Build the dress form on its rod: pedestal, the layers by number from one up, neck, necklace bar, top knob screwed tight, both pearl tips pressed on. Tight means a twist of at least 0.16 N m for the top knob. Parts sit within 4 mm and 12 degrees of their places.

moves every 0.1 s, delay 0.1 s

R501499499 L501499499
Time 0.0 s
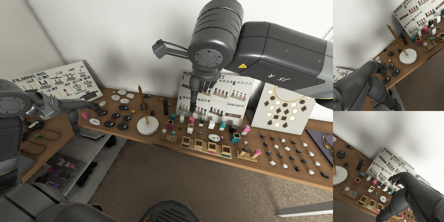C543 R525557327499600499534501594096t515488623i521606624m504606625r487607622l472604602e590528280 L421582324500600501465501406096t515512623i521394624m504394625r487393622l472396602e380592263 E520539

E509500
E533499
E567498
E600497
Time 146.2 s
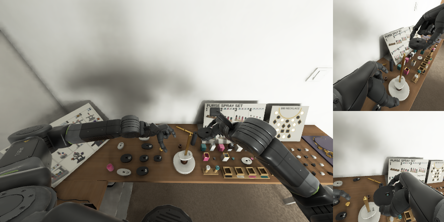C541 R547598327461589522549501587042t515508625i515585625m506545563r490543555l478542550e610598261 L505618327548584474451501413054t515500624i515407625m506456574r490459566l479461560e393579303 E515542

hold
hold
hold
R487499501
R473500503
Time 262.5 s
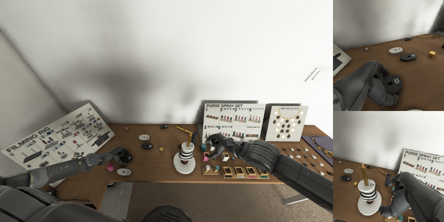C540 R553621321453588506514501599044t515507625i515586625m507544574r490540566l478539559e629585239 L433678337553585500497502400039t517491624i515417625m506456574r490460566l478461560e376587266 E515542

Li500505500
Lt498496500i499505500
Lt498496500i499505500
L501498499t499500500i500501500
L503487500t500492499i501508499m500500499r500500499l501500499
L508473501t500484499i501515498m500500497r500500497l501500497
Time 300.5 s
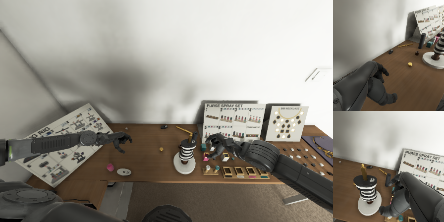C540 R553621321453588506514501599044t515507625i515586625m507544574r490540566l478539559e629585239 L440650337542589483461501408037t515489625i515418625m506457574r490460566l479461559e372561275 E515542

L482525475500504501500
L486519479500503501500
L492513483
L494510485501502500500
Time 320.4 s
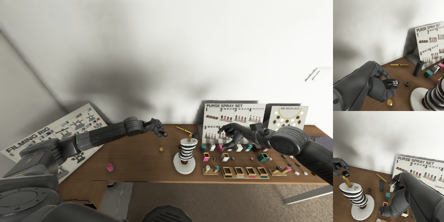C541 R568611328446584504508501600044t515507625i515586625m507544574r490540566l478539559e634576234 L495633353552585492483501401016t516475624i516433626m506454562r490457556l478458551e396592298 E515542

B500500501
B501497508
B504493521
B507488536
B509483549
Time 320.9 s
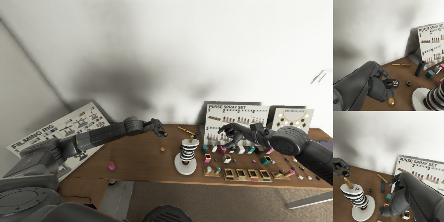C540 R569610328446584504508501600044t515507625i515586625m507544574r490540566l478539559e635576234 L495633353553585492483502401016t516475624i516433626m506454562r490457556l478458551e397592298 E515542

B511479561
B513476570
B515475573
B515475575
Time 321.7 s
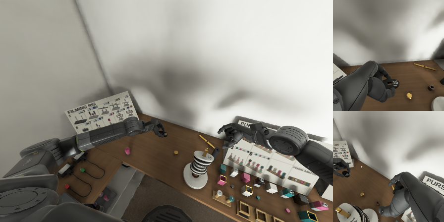C541 R568611328446584503508501600044t515507625i515586625m507544574r490540566l478539559e633576234 L495634353552585492483501401016t516475624i516433626m506454562r490457556l478458551e395592298 E515542

B506489534
B503494519
hold
hold
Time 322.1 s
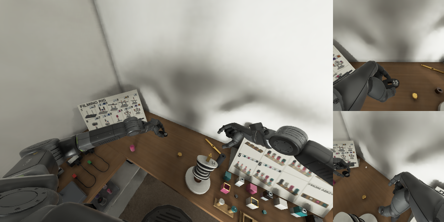C541 R568611328446584503508501600044t515507625i515586625m507544574r490540566l478539559e633576234 L495634353552585492483501401016t517474624i516433626m506454562r490457556l478458551e395591297 E515541

hold
hold
R501500500
hold
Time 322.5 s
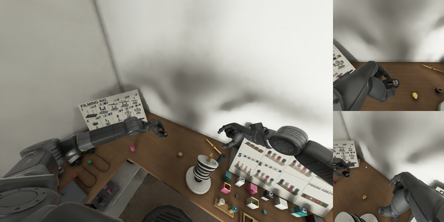C540 R568611328446584504508501600044t515507625i515586625m507544574r490540566l478539559e634576234 L495634353552585492483501401016t517474624i516433626m506454562r490457556l478458551e396592298 E515542

Lt499490498
hold
hold
L508492491500499500500
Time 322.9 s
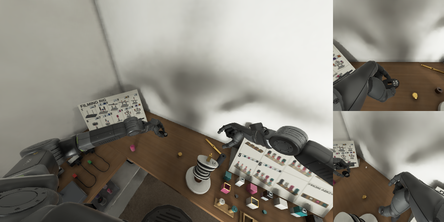C541 R568611328446584504508501600044t515507625i515586625m507544574r490540566l478539559e634576234 L495633353552585492483501401016t516474624i516433626m506454562r490457556l478458551e396592298 E515542

L517484482
L526476472500498500500t501489497i501510497
L530473467500497500500t501490498i501509498
L533470463500497500500i501510497
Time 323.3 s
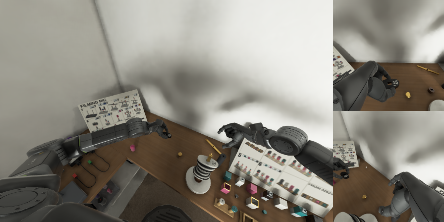C541 R568611328446584504508501600044t515507625i515586625m507544574r490540566l478539559e634576234 L505624342553585494487501401015t516474624i515433625m506454562r490457556l478458551e401595300 E515542

L532469463500498500500t501488497i502512497
L532469464500498500500t501485496i502514496e536511518
L533470464500497500500t501483495i502516495e544510521
L533470464500497500500t501482495i502518495
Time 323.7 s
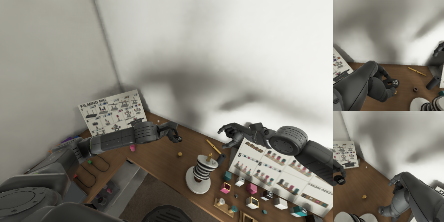C540 R568611328446584504508501600044t515507625i515586625m507544574r490540566l478539559e634576234 L517614330553585496490502401015t516474624i515434625m506454562r490457556l478458551e415600306 E515541

L533470464500498500500t501480494i503520493
L532470465500498500500
L531471467500498500500
L526476473500498501500t501483495i503516495
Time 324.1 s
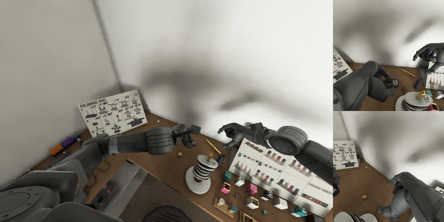C540 R568611328446584504508501600044t515507625i515586625m507544574r490540566l478539559e633576234 L531601315553585498494502400015t516474624i515434625m506454562r490457556l478458551e438603313 E515542

L518483482t501481494i503518494
L508492490t500483495i502516495
Lt500489497i501511497
L498499499t500491498i502509498
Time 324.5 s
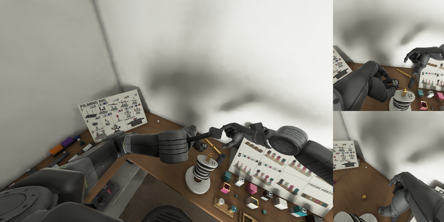C540 R568611328446584504508501600044t515507625i515586625m507544574r490540566l478539559e633576234 L534598311552585499495502400015t516474624i515434625m506454562r490457556l478458551e449602315 E515542

Le499497502
Li501509498
hold
hold
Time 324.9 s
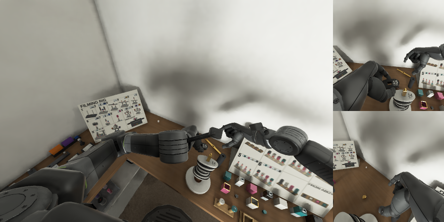C540 R568611328446584504508501600044t515507625i515586625m507544574r490540566l478539559e633576234 L535598311552585498494502400016t516474624i515433625m506454562r490457556l478458551e449601315 E515541

hold
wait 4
L498499500
hold
hold
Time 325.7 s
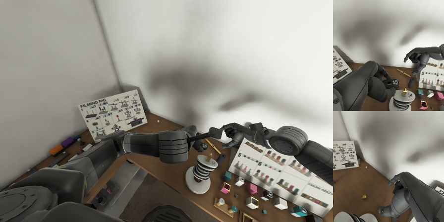C540 R568611328446584504508501600044t515507625i515586625m507544574r490540566l478539559e633576234 L534598312552585498494502400016t516474624i515433625m506454562r490457556l478458551e448601315 E515542

hold
L506500495500502499500
L514500490500504499500
L521500486500505500500e519493504
L523500486500506500500e519486508
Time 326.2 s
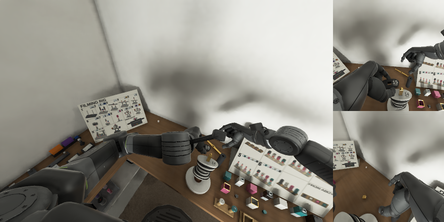C540 R568611328446584504508501600044t515507625i515586625m507544574r490540566l478539559e633576234 L540599308553585496490501401016t516474624i515433625m506454562r490457556l478458551e453601315 E515542

L519501488500505500500e513485509
L512504491500503500500t499490498i502510498e507490506
L504506495i502509498e501493504
L500509497t499491498e496496504
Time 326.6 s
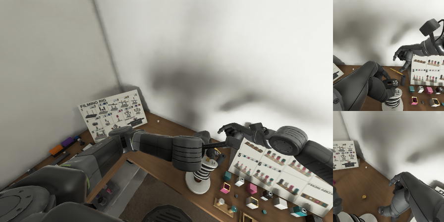C540 R568611328446584504508501600044t515507625i515586625m507544574r490540566l478539559e633576234 L545600305552585494485502401016t515474624i515433625m506454562r490457556l478458551e456596318 E515541

L498509499
L499507499
L499503500
hold
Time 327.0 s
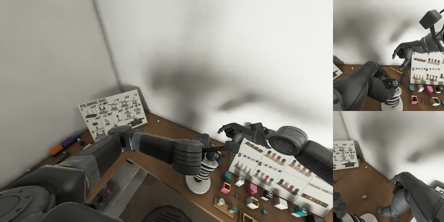C540 R568611328446584504508501600044t515507625i515586625m507544574r490540566l478539559e633576234 L546603305552585494485501401016t515474624i516433625m506454562r490457556l478458551e455596318 E515542

hold
hold
Lt502491498
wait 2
L498500499
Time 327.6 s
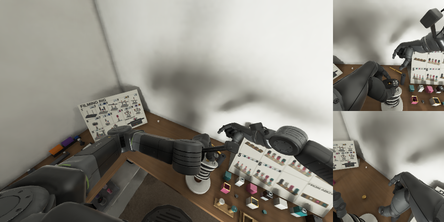C540 R568611328446584504508501600044t515507625i515586625m507544574r490540566l478539559e633576234 L545603305552585494485501401016t516474624i516433625m506454562r490457556l478458551e454596318 E515542

L499501499
L499503499
L499504499
L498506499
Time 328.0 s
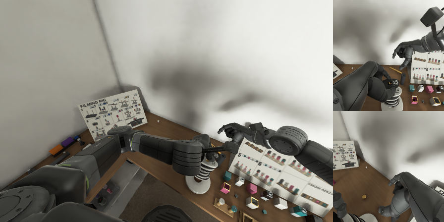C540 R568611328446584504508501600044t515507625i515586625m507544574r490540566l478539559e633576234 L545604305552585494485502401016t516474624i516433625m506454562r490457556l478458551e454597318 E515542

L498509499
L498516499
L498523499
L498523499
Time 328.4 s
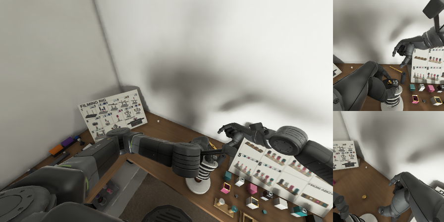C540 R568611328446584504508501600044t515507625i515586625m507544574r490540566l478539559e633576234 L545610305552585494485501401015t516474624i516433625m506454562r490457556l478458551e451600316 E515542

L498518498t500490498i501511497
L499509498t500488497i501513496
Lt500490498i501511497
Lt501488497i502513496
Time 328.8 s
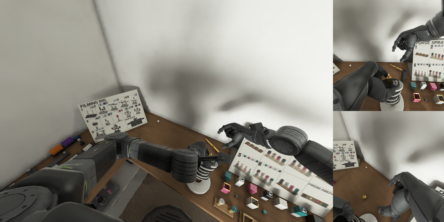C541 R568611328446584504508501600044t515507625i515586625m507544574r490540566l478539559e633576234 L545616305552585494485502401015t516474624i515433625m506454562r490457556l478458551e449602314 E515542

Lt501486497i502515496
Lt501484496i502517495
Lt501492498i501509498
L498500499t500501500i501500500
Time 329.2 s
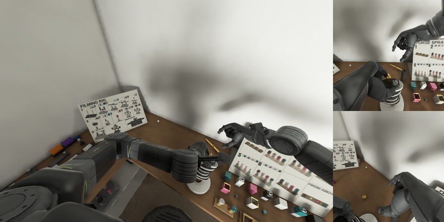C541 R568611328446584504508501600044t515507625i515586625m507544574r490540566l478539559e633576234 L545616305552585494485502401015t516473624i515433625m506454562r490457556l478458551e449602314 E515542

Li501499500e499497502
Lt500502500i500499500
L499499500t500503500i500499500
Lt500503500i500498500
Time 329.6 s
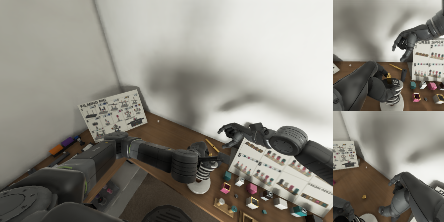C540 R568611328446584504508501600044t515507625i515586625m507544574r490540566l478539559e633576234 L545616305552585494485501401018t516476624i515430626m506454562r490457556l478458551e449602315 E515541

Lt500506500i500493500m500501504r500502503l501502502
Lt499506500m500501506r500501503l500501503
Lt499504500i499496500m500500506r500502507l500502506
Lm500500506
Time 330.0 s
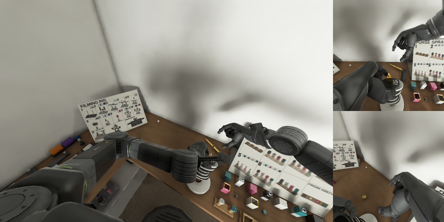C540 R568611328446584504508501600044t515507625i515586625m507544574r490540566l478539559e633576234 L545616305552585494485501401027t516481624i515424626m506456567r490458559l478460554e449601315 E515542

Lm500501505r500500504l500500502
Lm500501504r500500502l501500502
L494494500m500501503r500500502
L486486502
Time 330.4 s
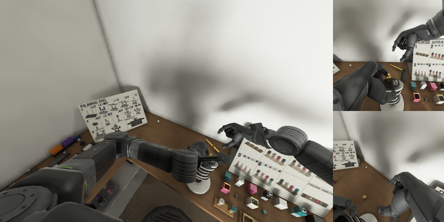C540 R568611328446584504508501600044t515507625i515586625m507544574r490540566l478539559e633576234 L545616305552585494485501401027t515482624i515424626m506456573r490459564l478461558e449601315 E515542

L472483507500502500500r500501501l500500501
L460486512500506500500
L456498521500510500500e432482500
L463514529500515500500
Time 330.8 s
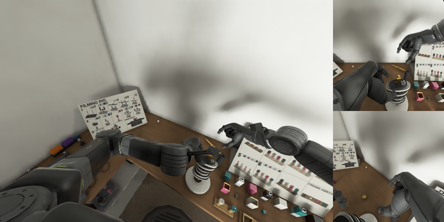C540 R568611328446584504508501600044t515507625i515586625m507544574r490540566l478539559e633576234 L534611308552585491481502402027t515482624i515424626m506457574r490460566l478461559e431597316 E515542

L476529535500518500500
L490538535500520501500
L503542532500520500500
L512545529500519500500
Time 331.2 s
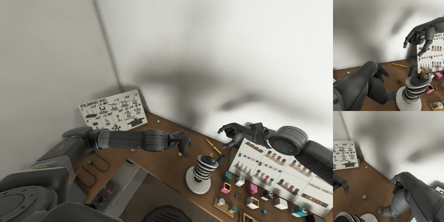C540 R568611328446584504508501600044t515507625i515586625m507544574r490540566l478539559e634576234 L527625323546586477454501411027t515482624i515424626m506457574r490460566l478461559e415591313 E515542

L519546525500519500500e516497510
L524545520501519500500e527496515
L527544517501520500500e536495517
L528542514501520500500
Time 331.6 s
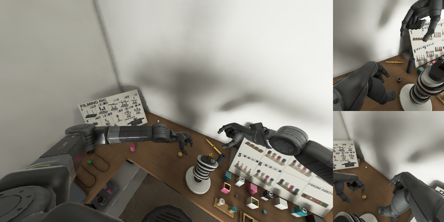C541 R568611328446584504508501600044t515507625i515586625m507544574r490540566l478539559e634576234 L534643331538586466432501426027t515482624i515424626m506457574r490460566l478461559e424590317 E515542

L530540513501519501500
L532539512502519501500
L530534509501517500500
L523526505501513500500
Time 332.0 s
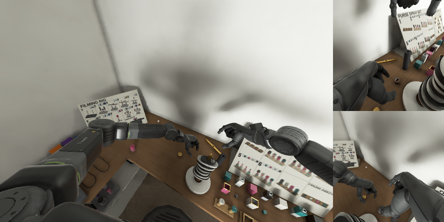C541 R568611328446584504508501600044t515507625i515586625m507544574r490540566l478539559e633576234 L545657336529586459417501444027t515482624i515424626m506457574r490460566l478461559e443592320 E515542

L513516502501508500500
L505507500
L500501500501501499500
hold
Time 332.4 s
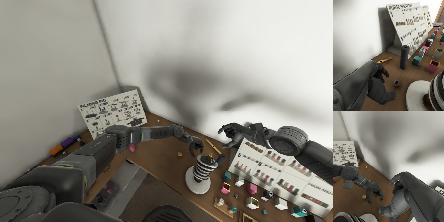C541 R568611328446584504508501600044t515507625i515586625m507544574r490540566l478539559e633576234 L550663337525587456412501452027t515482624i515424626m506457574r490460566l478461559e450596318 E515542

hold
hold
hold
hold
L506506493500501500500t500495500i500506500
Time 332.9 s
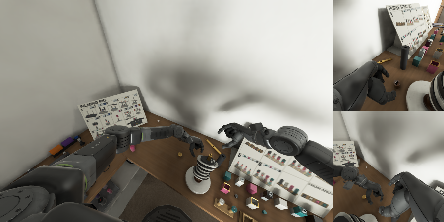C541 R568611328446584504508501600044t515507625i515586625m507544574r490540566l478539559e633576234 L550663337525587457412502452027t515482624i515424626m506457574r490460566l478461559e450596318 E515542

L512513488500502500500
L515520485500503500500t500499500i500502500
L513521489t500494499i501506499m500500499
L507521494500501500500t500499500i500501500m500499500
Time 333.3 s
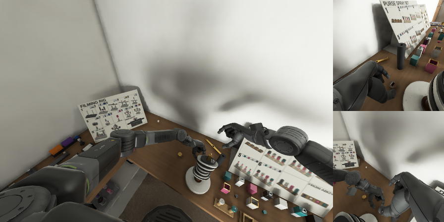C541 R568611328446584504508501600044t515507625i515586625m507544574r490540566l478539559e633576234 L555670333524586456411501455020t515478624i515429625m507457574r490460566l478461559e457601314 E515542

L502518498t500496499i501506499
L498511500t500501500i500499500m500500501
hold
Lt500502501
